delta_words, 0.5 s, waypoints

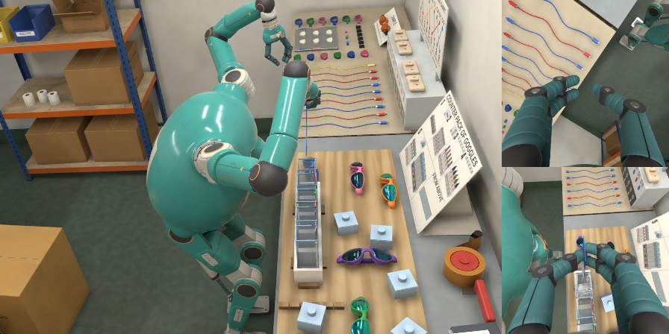R 82 850 1421, 14 76 63, 99 -6 -14, 0, tips 0 -8 145, 12 6 146, -12 4 146. L 18 951 1925, 18 98 -1, -90 16 -41, 16, tips 0 17 145, 12 -16 146, -12 -16 147. Base. Camera 1220, -6 60 79, 99 11 0

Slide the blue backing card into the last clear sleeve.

R right 5 down 6 near 24 tipaway 1t500510495i500492496m500491496 L away 1 tipaway 0 close 1t500500500i500501500m500500500 B500500500
